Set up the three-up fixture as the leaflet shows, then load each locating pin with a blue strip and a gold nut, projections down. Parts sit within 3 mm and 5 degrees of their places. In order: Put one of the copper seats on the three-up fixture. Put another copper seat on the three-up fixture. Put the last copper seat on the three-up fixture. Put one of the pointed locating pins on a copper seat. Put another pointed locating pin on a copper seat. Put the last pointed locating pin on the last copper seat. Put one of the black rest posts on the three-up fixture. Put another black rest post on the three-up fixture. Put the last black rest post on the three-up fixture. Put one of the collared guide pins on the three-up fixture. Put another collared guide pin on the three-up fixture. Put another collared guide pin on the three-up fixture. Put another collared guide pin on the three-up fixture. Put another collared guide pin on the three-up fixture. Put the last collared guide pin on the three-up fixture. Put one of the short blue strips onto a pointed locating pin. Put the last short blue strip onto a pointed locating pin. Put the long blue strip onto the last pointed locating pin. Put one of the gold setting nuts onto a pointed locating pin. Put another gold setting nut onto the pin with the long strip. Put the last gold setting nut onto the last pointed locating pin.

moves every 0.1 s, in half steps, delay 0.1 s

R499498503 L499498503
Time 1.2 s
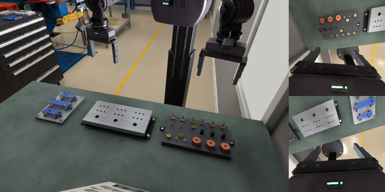C538 R456583423500600500412500548110e431503492 L561581381500600500412500548110e626501413

B502499500
B508498500
R499500503 B516496500
B523494500
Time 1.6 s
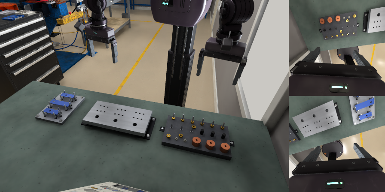C538 R454582422500600500412500548110e430503490 L560581380500600500412500548110e625501412

R495504498 B530492500
B535491500
B539490500
B542489500
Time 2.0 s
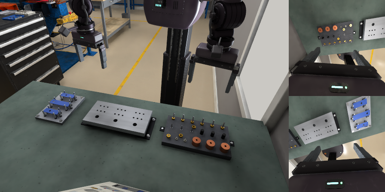C538 R444583410500600500412500548110e421503481 L549581369500600500412500548110e615501402

B544488500
B543488500
B542489500
B539490500
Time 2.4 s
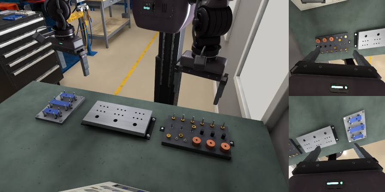C538 R430583396500600500412500548110e407503466 L535581354500600500412500548110e602501388

B535490500
B530492500
B524494500
B517496500
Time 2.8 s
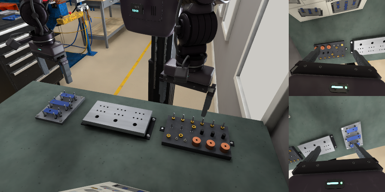C538 R419583385500600500412500548110e396503455 L524581343500600500412500548110e591501377

B509497500
hold
hold
hold
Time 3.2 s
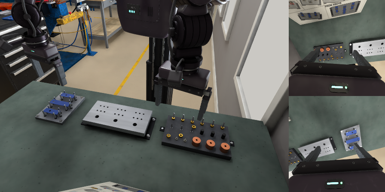C538 R417583382500600500412500548110e392503451 L522581341500600500412500548110e588501373

hold
hold
hold
hold
